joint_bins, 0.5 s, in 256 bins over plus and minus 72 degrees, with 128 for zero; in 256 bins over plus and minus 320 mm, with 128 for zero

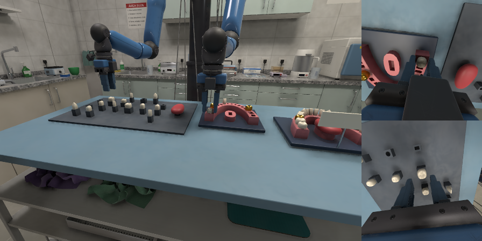R joints 16 11 97 0 -108 -107, 480 -334 996, 0 0 -100, -100 0 0, 38. L joints -9 24 71 0 -95 4, 575 137 959, 0 0 -100, -8 -100 0, 29. Torso joints 842. Base. Camera 1162 164 1151, -90 -21 -38, -23 97 0

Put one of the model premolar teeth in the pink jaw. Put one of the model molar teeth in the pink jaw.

128 128 128 128 128 128 102 128 128 132 128 124 128 78 128 128 128 128
